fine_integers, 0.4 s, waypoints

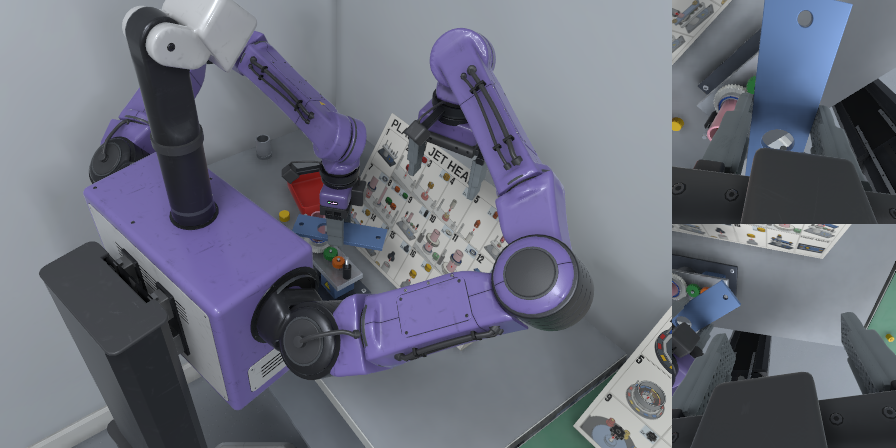R 400 -181 383, 0 0 -100, 19 -98 0, 94. L 330 -16 201, 0 -1 -100, -86 -51 0, 52. Base. Camera -257 -594 1014, 51 51 -70, 71 -71 0
40011,-18071,38317,-31241,-2994,-14,9400,33041,-1551,20129,27276,-15533,111,5158,0,0,0

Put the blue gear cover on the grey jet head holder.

40001,-18085,38329,-31249,-2992,-12,9400,34706,4023,18297,24405,-19840,-44,4154,0,-1,2
